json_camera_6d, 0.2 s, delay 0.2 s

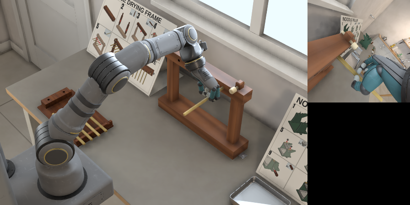R 172 -9 1544, 1 75 66, 65 50 -57, 1, tips 14 28 90, 16 46 92, 5 37 54. Base. Camera 1280, -2 -74 -67
{"arm": {"position": [0.172, -0.009, 1.544], "rotation": [0.763, -0.435, 0.478, 0.646, 0.503, -0.574], "gripper": 0.001, "thumb": [0.014, 0.028, 0.090], "index": [0.016, 0.046, 0.092], "middle": [0.005, 0.037, 0.054]}, "base": [0.000, 0.000, 0.000]}

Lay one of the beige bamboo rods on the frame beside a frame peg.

{"arm": {"position": [0.172, -0.009, 1.544], "rotation": [0.763, -0.434, 0.478, 0.646, 0.503, -0.574], "gripper": 0.011, "thumb": [0.014, 0.022, 0.091], "index": [0.015, 0.055, 0.092], "middle": [0.005, 0.036, 0.057]}, "base": [0.000, 0.000, 0.000]}
